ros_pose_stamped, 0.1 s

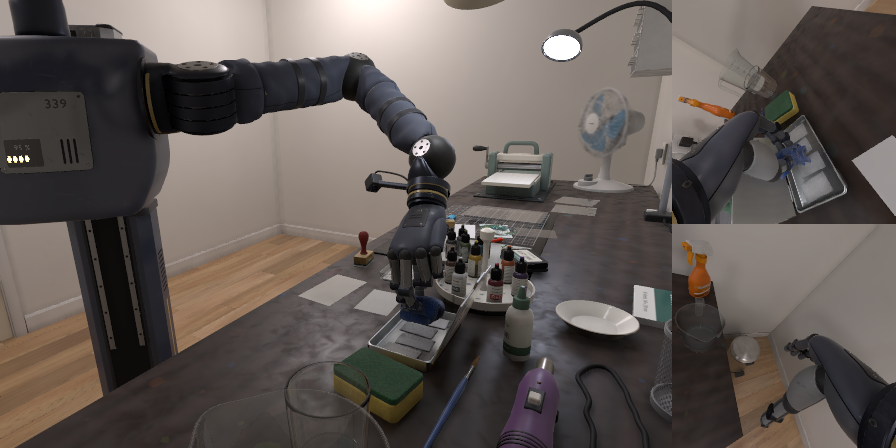R 506 89 326, 0 0 -100, 100 0 0, 96, tips 15 -12 123, 21 106 124, 4 106 125, -13 107 122, -28 104 102. L 290 517 67, 12 12 -99, -71 70 0, 9, tips 12 -35 123, 24 -58 125, 7 -61 125, -10 -43 56, -22 -42 51. Camera 803 294 336, -94 20 -27, 21 98 -3
right_pose: {position: {x: 0.5057, y: 0.0893, z: 0.3260}, orientation: {x: -0.707, y: -0.707, z: 0.000, w: 0.000}}
right_gripper: {position: 0.0960}
right_thumb: {thumb_x: 0.0149, thumb_y: -0.0120, thumb_z: 0.1231}
right_index: {index_x: 0.0211, index_y: 0.1056, index_z: 0.1242}
right_middle: {middle_x: 0.0039, middle_y: 0.1063, middle_z: 0.1253}
right_ring: {ring_x: -0.0126, ring_y: 0.1067, ring_z: 0.1216}
right_little: {little_x: -0.0282, little_y: 0.1043, little_z: 0.1022}
left_pose: {position: {x: 0.2897, y: 0.5166, z: 0.0667}, orientation: {x: -0.386, y: 0.919, z: 0.033, w: 0.076}}
left_gripper: {position: 0.0095}
left_thumb: {thumb_x: 0.0122, thumb_y: -0.0349, thumb_z: 0.1233}
left_index: {index_x: 0.0236, index_y: -0.0581, index_z: 0.1252}
left_middle: {middle_x: 0.0066, middle_y: -0.0607, middle_z: 0.1245}
left_ring: {ring_x: -0.0101, ring_y: -0.0434, ring_z: 0.0556}
left_little: {little_x: -0.0218, little_y: -0.0418, little_z: 0.0506}

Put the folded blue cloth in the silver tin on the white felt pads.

right_pose: {position: {x: 0.5056, y: 0.0894, z: 0.3260}, orientation: {x: -0.707, y: -0.707, z: 0.000, w: 0.000}}
left_pose: {position: {x: 0.2889, y: 0.5131, z: 0.0574}, orientation: {x: -0.387, y: 0.920, z: 0.027, w: 0.062}}
left_gripper: {position: 0.0002}
left_thumb: {thumb_x: 0.0163, thumb_y: -0.0445, thumb_z: 0.1204}
left_index: {index_x: 0.0227, index_y: -0.0542, index_z: 0.1239}
left_middle: {middle_x: 0.0063, middle_y: -0.0560, middle_z: 0.1226}
left_ring: {ring_x: -0.0101, ring_y: -0.0430, ring_z: 0.0557}
left_little: {little_x: -0.0213, little_y: -0.0416, little_z: 0.0509}
